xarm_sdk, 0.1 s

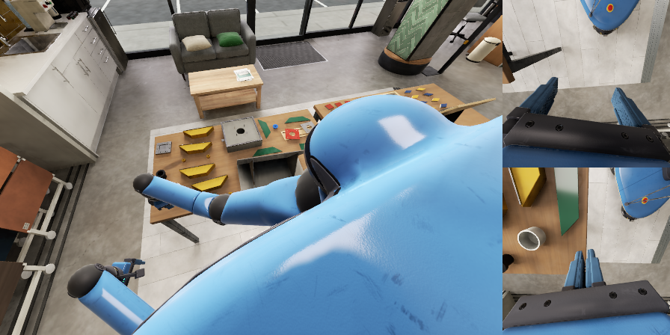R 555 59 156, 0 0 -100, -97 24 0, 8. L 370 295 155, 0 0 -100, -75 66 0, 94. Base. Camera 82 -44 928, 41 -36 -84, -66 -75 0
right.set_servo_cartesian([554.6, 59.3, 156.3, -179.9, 0.0, -104.0])
right.set_gripper_position(70)
left.set_servo_cartesian([370.1, 294.8, 155.2, -179.7, -0.1, -131.6])
left.set_gripper_position(850)
base.move(0.0, 0.0, 0.0)

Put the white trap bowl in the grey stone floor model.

right.set_servo_cartesian([555.3, 58.4, 155.9, -180.0, 0.0, -104.0])
right.set_gripper_position(80)
left.set_servo_cartesian([370.8, 293.9, 155.3, -179.8, -0.1, -131.6])
base.move(10.7, -17.3, 1.3)
